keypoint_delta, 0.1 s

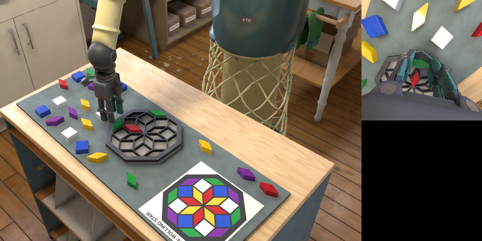R -242 906 1070, 1 100 0, 42 0 91, 42. Base. Camera 987, -1 66 75, 100 1 0

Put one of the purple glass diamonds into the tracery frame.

R455500520498501502500500501 B500500500
